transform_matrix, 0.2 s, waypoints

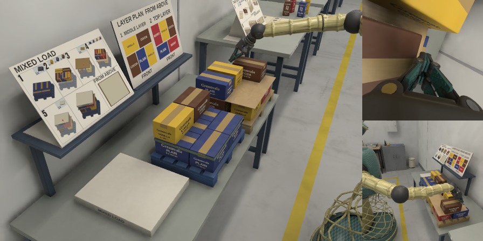R 1058 -250 246, 56 13 -82, 79 18 58, 0. Base. Camera 65 1311 1040, 55 -61 -56, -74 -67 0
matrix: -0.222 0.795 0.565 1.058 0.975 0.183 0.127 -0.250 -0.002 0.579 -0.815 0.246; gripper: 0.000
base: 0.000 0.000 0.000

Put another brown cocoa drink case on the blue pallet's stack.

matrix: -0.227 0.799 0.557 1.016 0.974 0.184 0.132 -0.260 0.003 0.573 -0.820 0.246
